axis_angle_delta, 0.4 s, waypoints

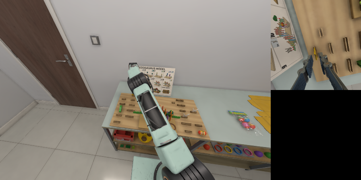R 671 245 90, 1 0 -100, -100 1 -1, 22. Base. Camera 2 145 735, 73 9 -68, 12 -99 0

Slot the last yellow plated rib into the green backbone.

position: 0.0 0.0 -0.4; rotation: 0.42 -0.90 -0.13 0.1
base: 0.0 0.0 0.0
